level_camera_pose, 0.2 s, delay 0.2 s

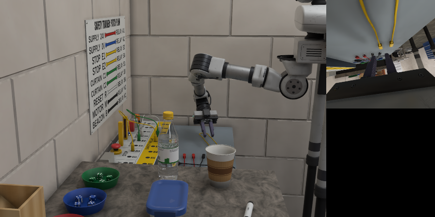R 209 581 1789, 10 62 -78, 99 0 13, 25. Base. Camera 641, 0 25 97, 100 0 0
R552645697510562422599500513025 B500500500

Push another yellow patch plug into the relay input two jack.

R552649697510561422599500513025
